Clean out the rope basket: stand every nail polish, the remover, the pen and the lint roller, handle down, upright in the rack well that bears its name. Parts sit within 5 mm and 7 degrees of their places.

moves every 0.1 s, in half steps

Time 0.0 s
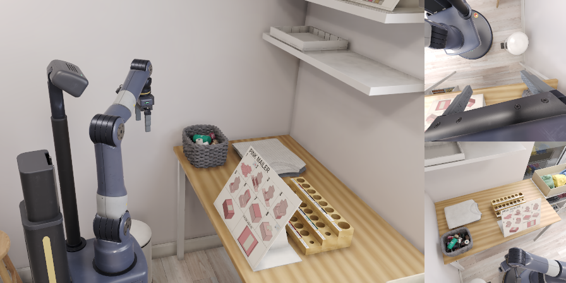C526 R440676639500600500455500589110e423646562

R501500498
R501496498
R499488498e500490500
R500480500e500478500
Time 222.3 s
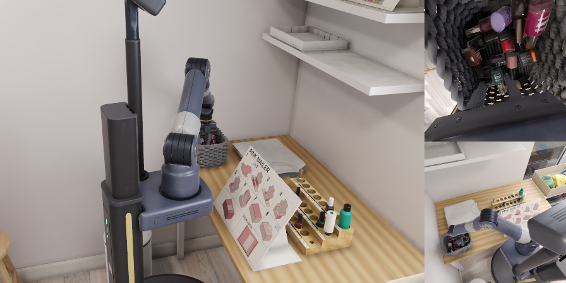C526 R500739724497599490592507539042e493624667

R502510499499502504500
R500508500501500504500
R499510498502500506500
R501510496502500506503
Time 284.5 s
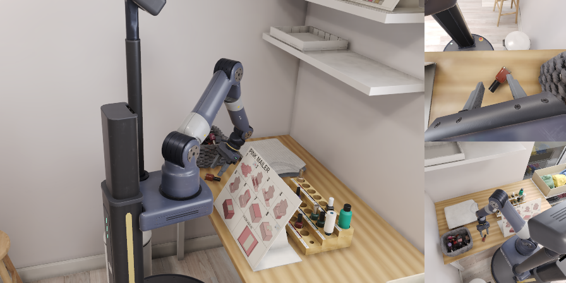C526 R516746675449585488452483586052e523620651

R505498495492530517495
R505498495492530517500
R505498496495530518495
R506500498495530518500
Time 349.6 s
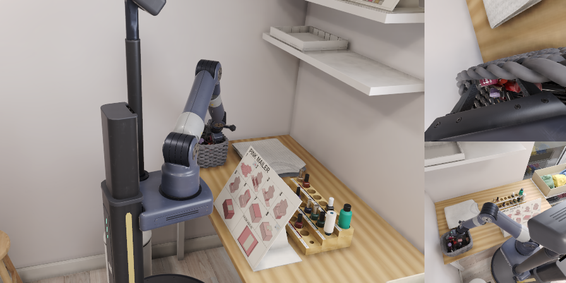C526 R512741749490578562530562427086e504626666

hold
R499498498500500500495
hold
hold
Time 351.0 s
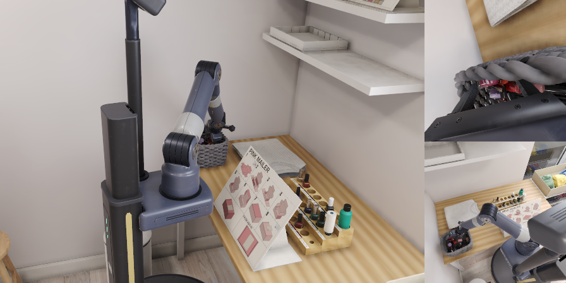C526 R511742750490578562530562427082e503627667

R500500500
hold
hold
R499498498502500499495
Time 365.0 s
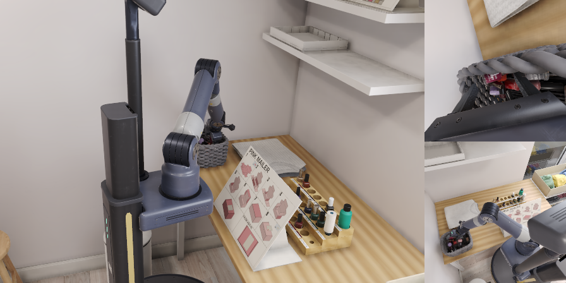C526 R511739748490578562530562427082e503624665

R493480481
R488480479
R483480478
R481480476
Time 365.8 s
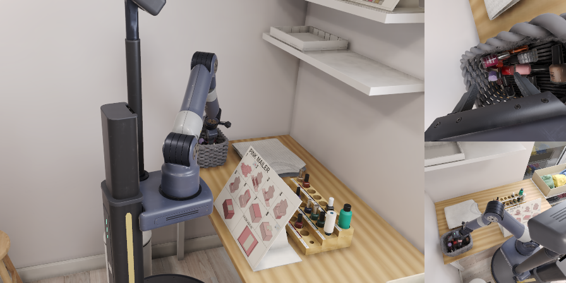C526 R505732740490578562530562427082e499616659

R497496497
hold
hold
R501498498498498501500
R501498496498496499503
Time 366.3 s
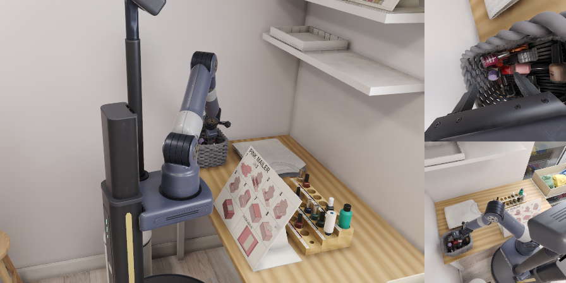C526 R505732740490578562530561427082e499616659

R501498496498490494500
R500500494497484490494
R500500494496476487495
R500500492496472485495
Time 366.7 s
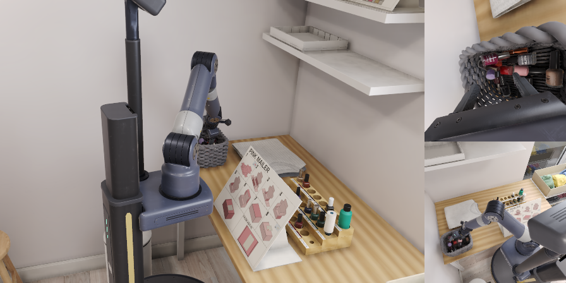C526 R505732739488580559543557430080e499615659

R499500490495470483495
R499498490495468483500
R500498492493468483497
R501500489492470486495
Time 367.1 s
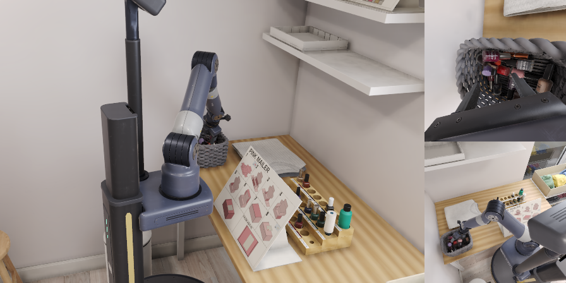C526 R505732738486584553563549440072e500615658

R501500489492470486496
R501500489492468486495
R501500487492470486500
R501500489492472486497
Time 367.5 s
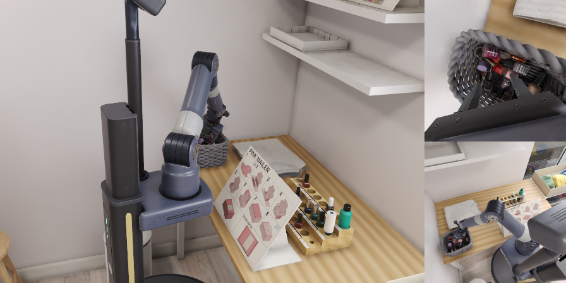C526 R506733735484589543582536456065e500615658

R499498490490474488500
R501500489491478490496
R501500487491478490500
R501498487489480491497
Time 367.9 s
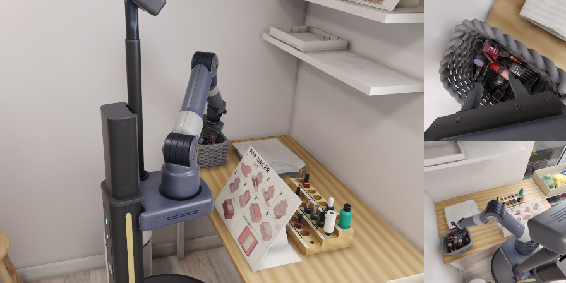C526 R506733733485593533592526470058e499616659

R501498489489480491500
R501500489490482493497
R501500489490482493500
R503500489489482491496
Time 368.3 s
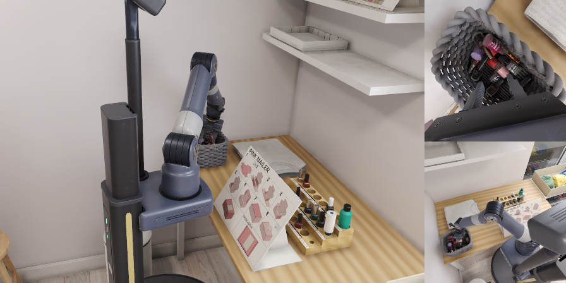C526 R506733731487596523597518482052e498617660

R503500489489484491500
R501498489489486491497
R501498489489486491500
R503498489491486492496
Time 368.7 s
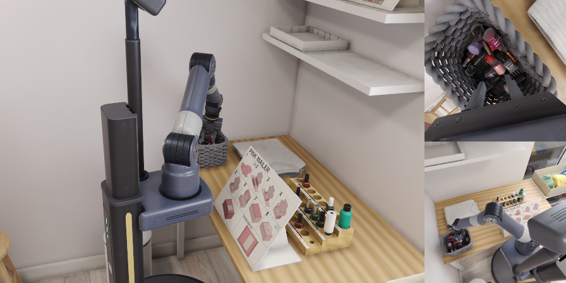C526 R507733729492599514599509492045e497617661

R503498489491486492500
R503498489489486491497
R504498491489486491500
R504498491489488491497
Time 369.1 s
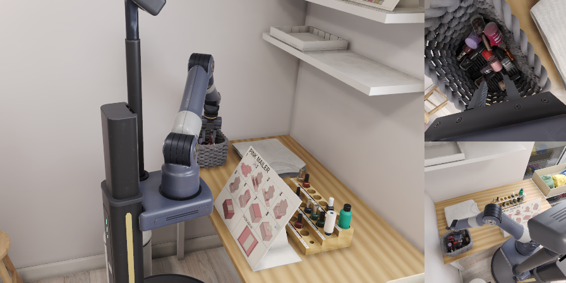C526 R507733728497600506600503502038e496618662

R503498489491488490500
R503498489491488490496
R503498489491488490500
R504500491491488490497
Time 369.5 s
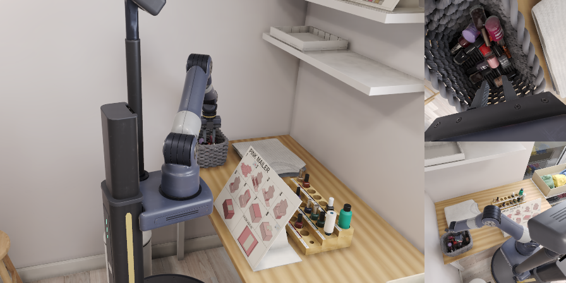C526 R508733726505600498599496512031e494619663

R506498490490488488500
R505498488490486488497
R502500491491484490500
R502506491491484492500
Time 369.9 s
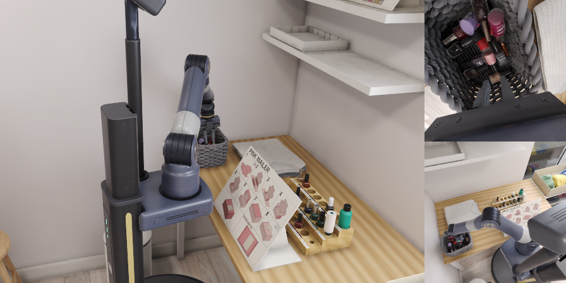C526 R509733724513599492597489523025e492620664

R504514493494486493500
R502522493495488495500
R501532496
R499538498499498498503
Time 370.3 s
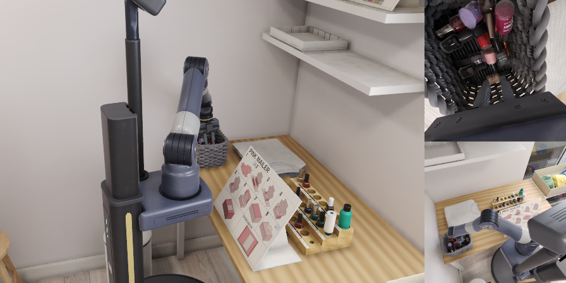C526 R510738723517598489594487531025e491624667

R499538498
R499534498500498500495
R499524498
R499514498
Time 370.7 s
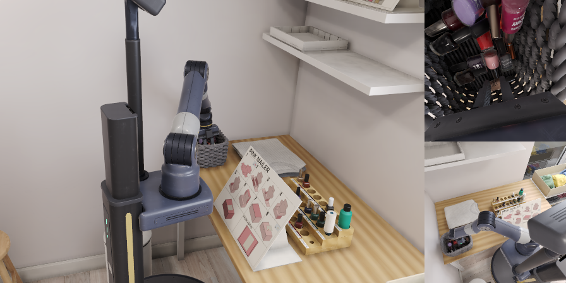C526 R509746723518598489594487532023e491628670

hold
hold
hold
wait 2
R501500498
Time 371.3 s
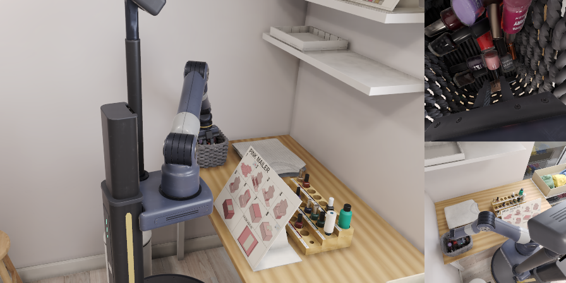C526 R509747723518598489594486532023e491628670

R501502498
R503506497
R503508497
R503508495
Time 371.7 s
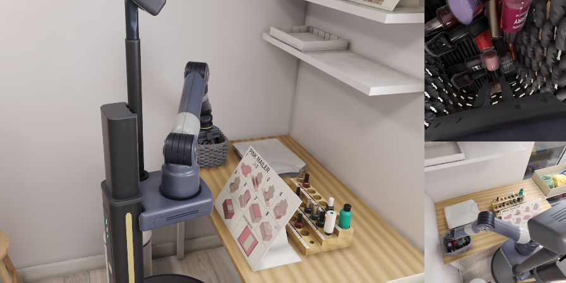C526 R510748723518598489594486532023e492629671

R501508496
R501508496
R503510497
R503510497
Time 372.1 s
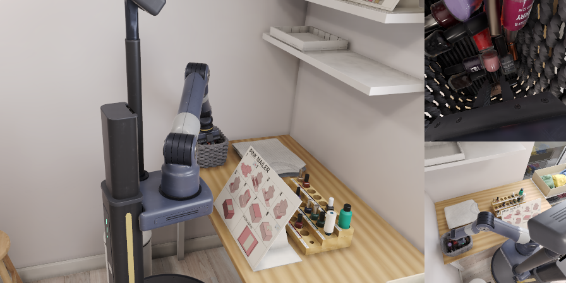C526 R511751722518598489594486532023e492630671

R503510497
R503508497
R501510498
R501510498
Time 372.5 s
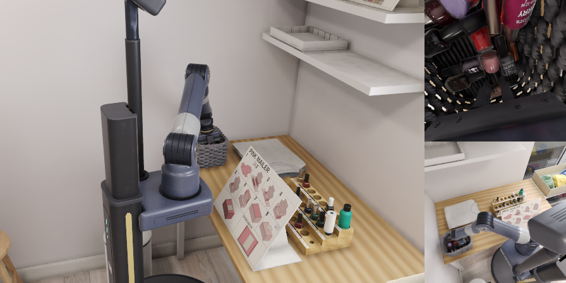C526 R511752722518598489594486532023e492632672

R499498498
hold
hold
hold
hold
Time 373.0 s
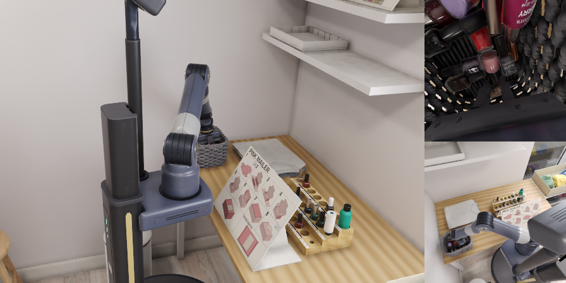C526 R511752722518598489594486532023e492632672

hold
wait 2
R499498498502502499500
R499498498502504499503
R501498498502504499503
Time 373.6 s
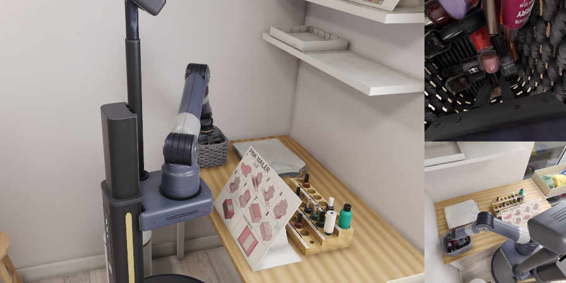C526 R511752722518598490594486531026e492631672

R501500498504504501495
R501500498506506500500
R501500498506508500496
R499498498504508501500
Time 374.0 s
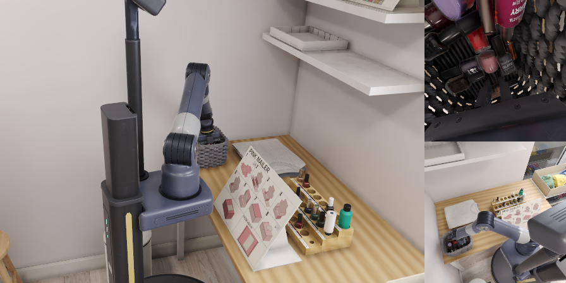C526 R511752722517598493595485526019e493630671

R499498496504506501500
R501498496504504501500
R501500498
R502504499
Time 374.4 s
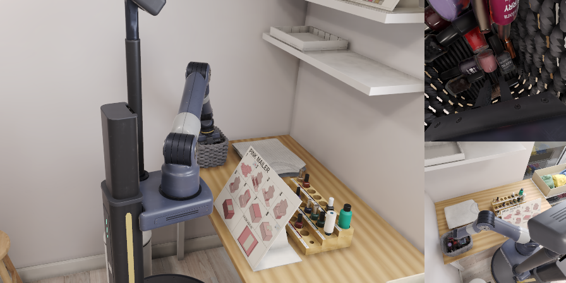C526 R511752721516598494596485522019e493630671

R501508498
R501508498
R501508498
R501508498
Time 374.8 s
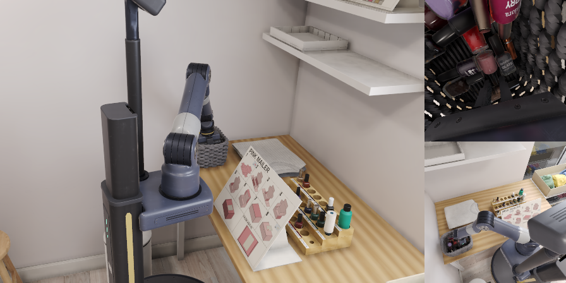C526 R511754721516598495596485523019e493631671

R501506498
hold
R499500498
R499500498
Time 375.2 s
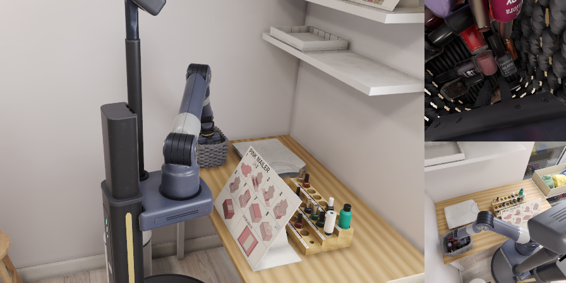C526 R512755721516598495596485522019e494632672

hold
hold
R499498498500502500494
hold
hold
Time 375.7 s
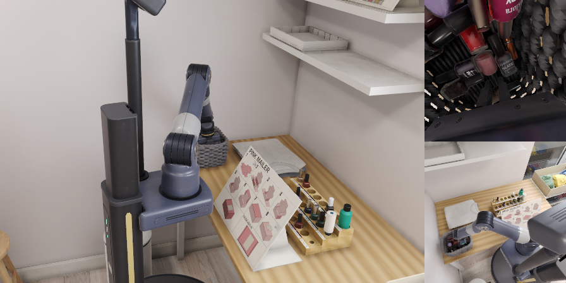C526 R512756721516598494596485522015e494632672

R499498498500500500495
hold
R499498498500500500495
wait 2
R500496500
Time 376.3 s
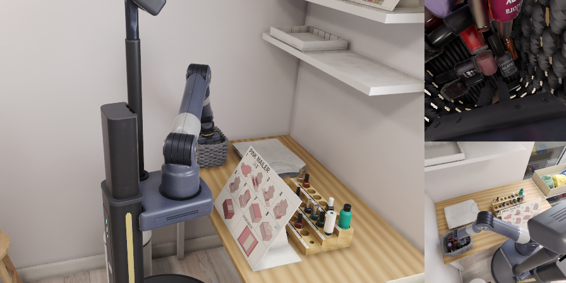C526 R512756721516598494596485522014e494632672

R500492500
R500486500
R500476500
R500462500502500499500
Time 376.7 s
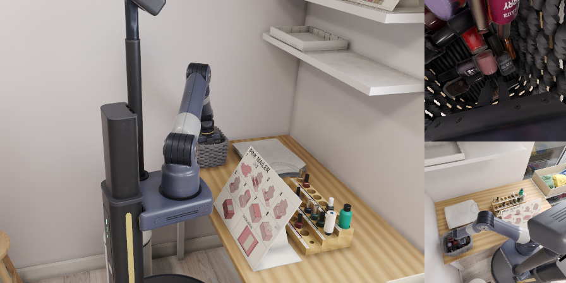C526 R512753722516598494596485522014e493630671

R500448500
R498434501
R498428499
R498424499
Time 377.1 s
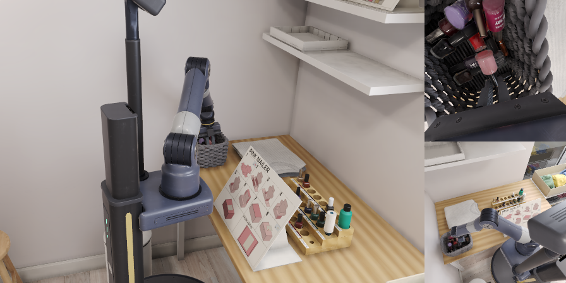C526 R511742722517598495596485522014e492622666

R501426496500498500500
R506432490499494498500
R512440482498488494500
R518454474498482492500
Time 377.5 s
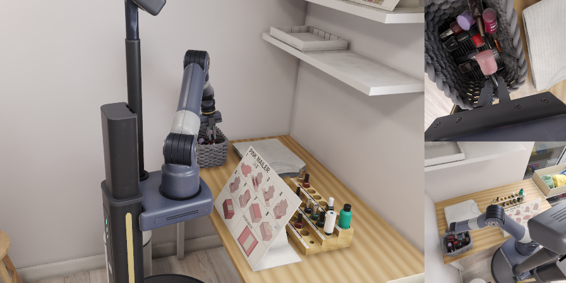C526 R512725720519598495595483527014e491613658

R521464465496476493500
R523470456495472491500
R526474451495468489500
R525478449495466489500
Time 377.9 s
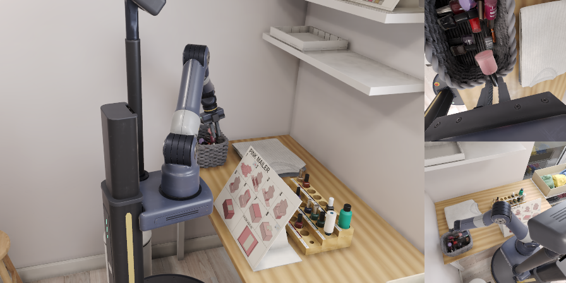C526 R518718712526596497586478546014e491606650

R523480448495466489500
R519484449493468490500
R517490449493468490500
R516500454491468492500
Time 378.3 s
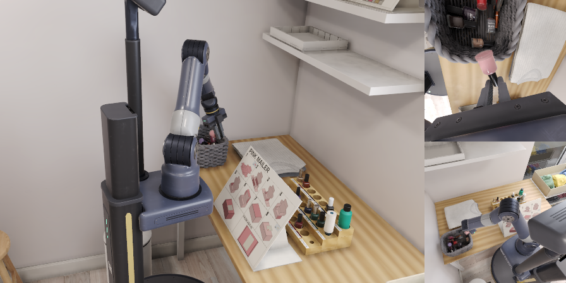C526 R522715701534594500569475568014e490600642

R513510457490468493500
R509522460488468495500
R506532461487468498500
R502546462485468500500
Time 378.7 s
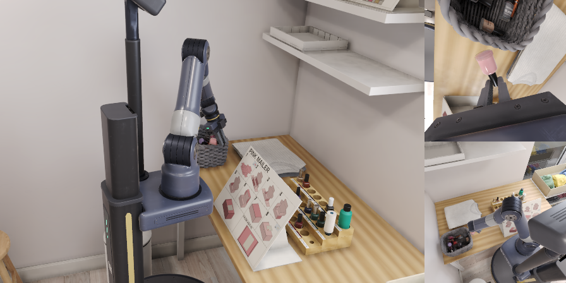C526 R524720692538593501549479585014e491599640

R498556463486470502500
R495564462487470504500
R491566461485470504500
R488566460485470506500
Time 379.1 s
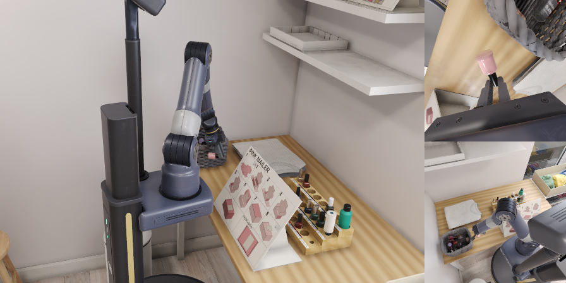C526 R523732685536593499531489594014e493604647

R488562464488472508500
R487558470490480507500
R490550478493488504500
R494540487497494503500
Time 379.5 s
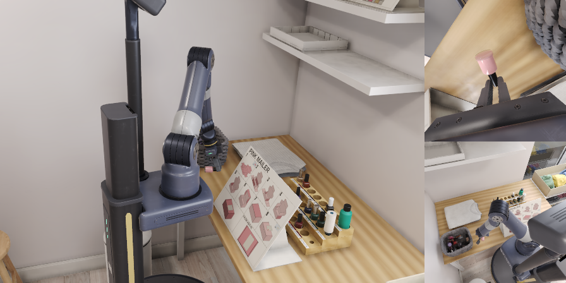C526 R521747678532595496513499599014e496611655

R498532494
R501522498500500500500
R502512499
R500504500
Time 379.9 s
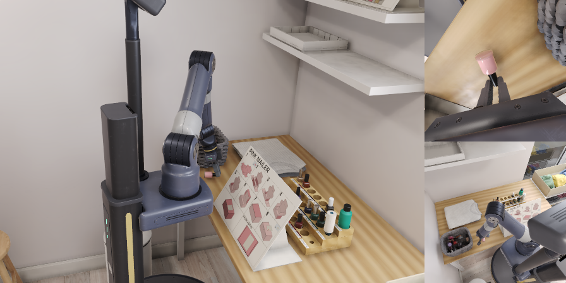C526 R521752678532595496512500599014e497615659

R499500498
hold
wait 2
R499500498
R499502498
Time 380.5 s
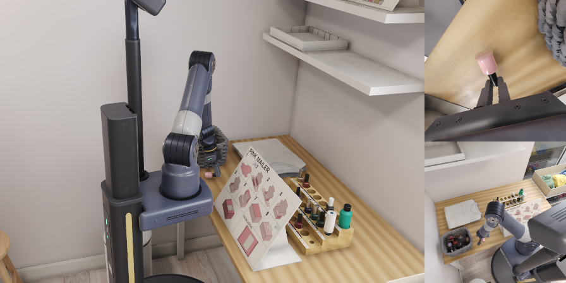C526 R521753678532595496512500599014e497615659

R501504498
R501506498
R502506499
R500508500
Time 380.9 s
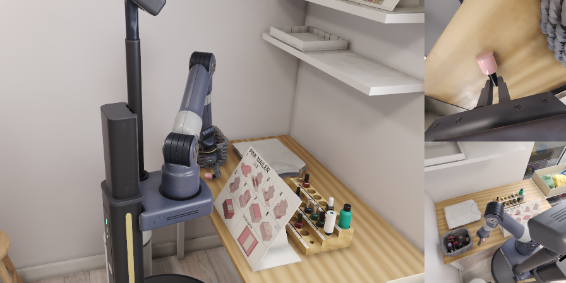C526 R521754678532595496512500599014e497616660

R499510498
R499510498
R501510498
R499510498
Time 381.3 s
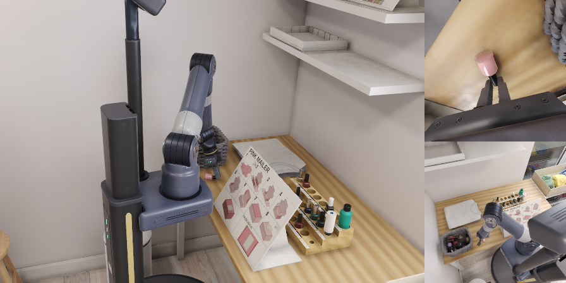C526 R521756678532595496512500599014e498618661

R499496498
hold
R499496498
hold
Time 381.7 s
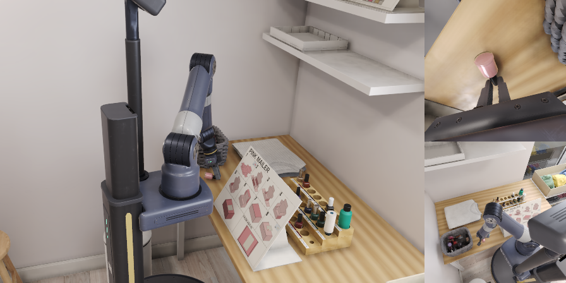C526 R521756677532595496512500599014e497618661

hold
hold
R499498498500500500514
hold
hold
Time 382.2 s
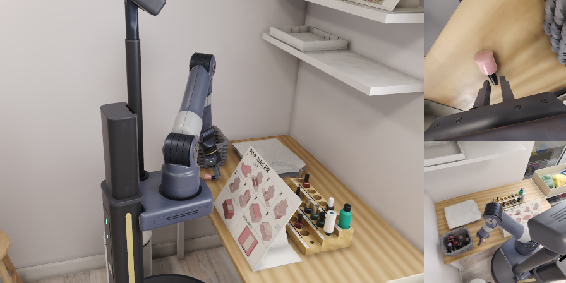C526 R521756677532595496512500599028e497618661

hold
hold
R499494498
R499486498
